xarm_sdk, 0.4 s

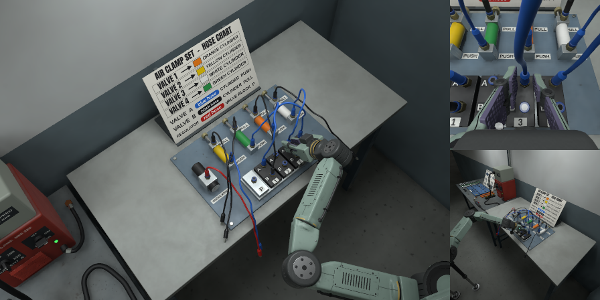R 841 139 940, 67 24 -70, 34 -94 0, 26. Base. Camera 185 543 2236, 48 -12 -87, -32 -95 -5
arm.set_servo_cartesian([840.5, 139.5, 939.9, 179.7, -45.8, 20.3])
arm.set_gripper_position(181)
base.move(0.0, 0.0, 0.0)

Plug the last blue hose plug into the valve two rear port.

arm.set_servo_cartesian([792.7, 122.3, 985.7, 179.5, -45.3, 21.5])
